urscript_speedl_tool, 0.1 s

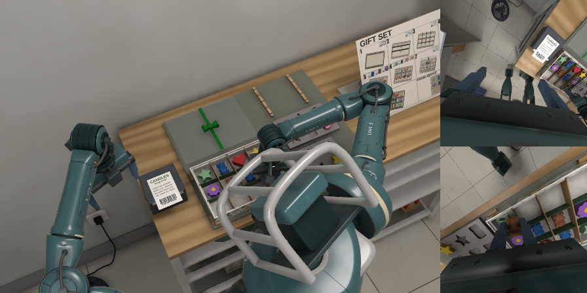R 68 1206 732, 0 100 0, -99 0 -13, 28. L -323 958 569, 0 100 0, 72 0 70, 110. Base. Camera 2147, -6 81 58, 100 7 0

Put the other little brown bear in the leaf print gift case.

speedl(in_tool([0.007, 0.092, 0.017, -0.06, -0.04, -0.87]), a=5) # right
rq_move(214) # right
speedl(in_tool([0.000, 0.000, 0.000, 0.00, 0.00, 0.00]), a=5) # left
rq_move(0) # left
set_base([0.000, 0.000, 0.00])
